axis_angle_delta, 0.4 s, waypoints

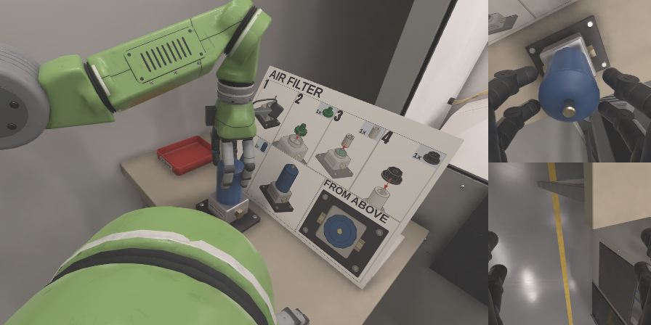R 441 -117 998, 34 8 -94, 92 21 34, 126, tips 18 -74 147, 18 74 147, -18 74 147, -18 -74 147. L 549 216 1008, -1 0 -100, -16 -99 0, 59, tips 18 38 147, 18 -37 147, -18 -37 147, -18 37 147. Base. Camera 360 -178 1338, 40 71 -58, 90 -43 8

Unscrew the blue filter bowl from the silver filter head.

right position: 0.1 0.0 0.0; thumb: 0.0 0.0 0.0; index: 0.0 0.0 0.0; middle: 0.0 0.0 0.0; ring: 0.0 0.0 0.0
left position: 0.1 0.0 -0.4; rotation: 0.05 -0.36 -0.93 0.9; gripper: 5.9; thumb: 0.0 0.1 0.0; index: 0.0 0.0 0.0; middle: 0.0 0.0 0.0; ring: 0.0 0.0 0.0
base: 0.0 0.0 0.0
